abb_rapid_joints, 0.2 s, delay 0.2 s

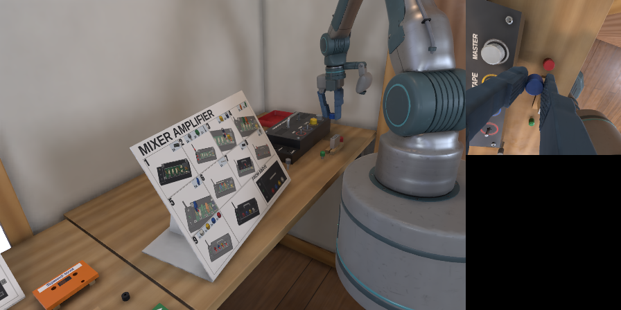R joints 47 30 112 -5 43 -133, 346 -367 901, -10 1 -99, -100 0 10, 23. Torso joints 160. Base. Camera -46 691 1282, 58 -69 -43, -78 -62 -7
MoveAbsJ [47.4,29.8,111.8,-5.5,42.7,-133.4], vmax, fine, tool0;
g_MoveTo 22.8;
Set_torso [159.8];
Set_base [0.0,0.0,0.0];

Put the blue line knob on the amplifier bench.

MoveAbsJ [52.7,36.8,110.7,-8.0,35.9,-135.7], vmax, fine, tool0;
g_MoveTo 0.0;
Set_base [-0.1,0.0,0.0];
